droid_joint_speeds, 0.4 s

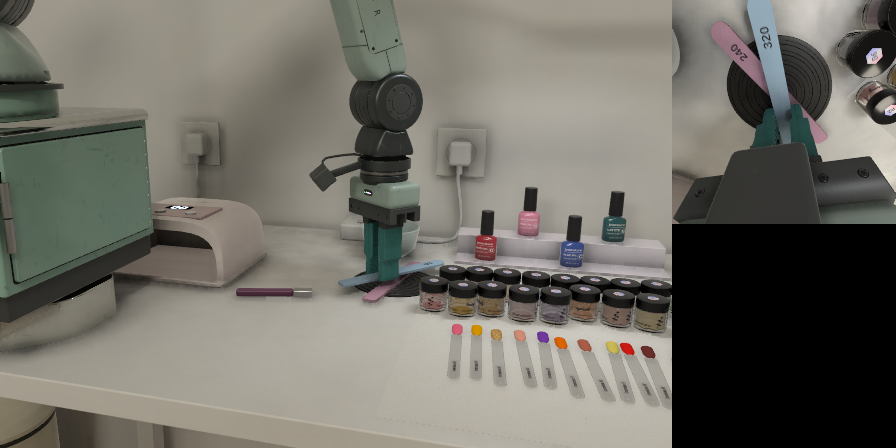R joints -30 57 4 106 -10 17 -6, 383 222 25, 0 0 -100, 75 -66 0, 18. Camera 535 -553 282, -26 93 -24, 96 27 0

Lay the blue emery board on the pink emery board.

[0.00, 0.03, 0.00, -0.01, 0.00, -0.01, 0.01, 0.66]
